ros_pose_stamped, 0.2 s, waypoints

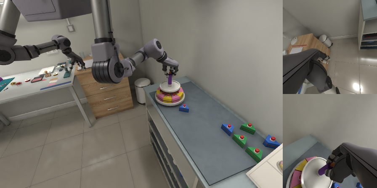R 307 -371 192, 0 0 -100, 74 -68 0, 14, tips 13 32 124, 22 61 125, 5 61 125, -12 43 56, -28 40 50. L 167 305 212, -33 4 -94, -94 5 34, 96, tips 15 12 123, 26 -105 124, 5 -106 125, -16 -106 122, -40 -102 103. Base. Camera -419 -599 604, 69 43 -58, 46 -88 -11
right_pose: {position: {x: 0.3067, y: -0.3714, z: 0.1915}, orientation: {x: 0.916, y: 0.402, z: 0.002, w: 0.001}}
right_gripper: {position: 0.0138}
right_thumb: {thumb_x: 0.0129, thumb_y: 0.0324, thumb_z: 0.1236}
right_index: {index_x: 0.0217, index_y: 0.0613, index_z: 0.1247}
right_middle: {middle_x: 0.0050, middle_y: 0.0611, middle_z: 0.1252}
right_ring: {ring_x: -0.0117, ring_y: 0.0426, ring_z: 0.0558}
right_little: {little_x: -0.0277, little_y: 0.0401, little_z: 0.0503}
left_pose: {position: {x: 0.1671, y: 0.3046, z: 0.2125}, orientation: {x: 0.676, y: -0.716, z: -0.132, w: 0.108}}
left_gripper: {position: 0.0960}
left_thumb: {thumb_x: 0.0150, thumb_y: 0.0120, thumb_z: 0.1231}
left_index: {index_x: 0.0259, index_y: -0.1054, index_z: 0.1244}
left_middle: {middle_x: 0.0050, middle_y: -0.1062, middle_z: 0.1253}
left_ring: {ring_x: -0.0161, ring_y: -0.1063, ring_z: 0.1217}
left_little: {little_x: -0.0397, little_y: -0.1020, little_z: 0.1032}
base: {forward: 0.0000, left: 0.0000, turn_left: 0.000}

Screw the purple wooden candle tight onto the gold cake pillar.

right_pose: {position: {x: 0.3073, y: -0.3709, z: 0.1906}, orientation: {x: 0.921, y: 0.390, z: 0.001, w: 0.001}}
right_gripper: {position: 0.0002}
right_thumb: {thumb_x: 0.0217, thumb_y: 0.0683, thumb_z: 0.1065}
right_index: {index_x: 0.0203, index_y: 0.0437, index_z: 0.1177}
right_middle: {middle_x: 0.0050, middle_y: 0.0426, middle_z: 0.1159}
right_ring: {ring_x: -0.0116, ring_y: 0.0422, ring_z: 0.0561}
right_little: {little_x: -0.0274, little_y: 0.0397, little_z: 0.0505}
left_pose: {position: {x: 0.1671, y: 0.3046, z: 0.2125}, orientation: {x: 0.676, y: -0.716, z: -0.132, w: 0.109}}
base: {forward: 0.0001, left: 0.0001, turn_left: 0.000}
